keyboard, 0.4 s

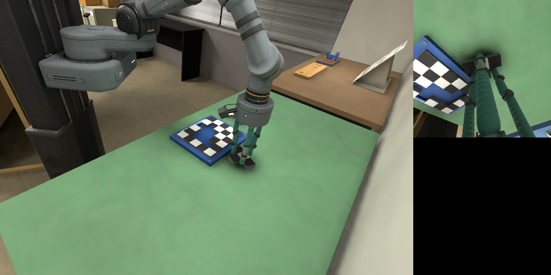R 160 447 526, 1 100 0, 81 0 -59, 46. Base. Camera 478, 6 60 80, 100 -9 0

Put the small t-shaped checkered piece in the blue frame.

> a33 r33 w42 e19 x6
